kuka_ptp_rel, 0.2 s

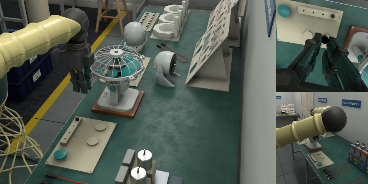R joints 121 46 73 124 110 83 -94, 578 -125 203, 0 0 -100, 23 97 0, 13. Torso joints 530. Base. Camera 913 -1041 844, -13 81 -57, 99 15 -1

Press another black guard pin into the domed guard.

PTP_REL {A1 1.24, A2 -1.90, A3 0.70, A4 -4.03, A5 2.27, A6 1.27, A7 1.56}
GRIP(6.5)
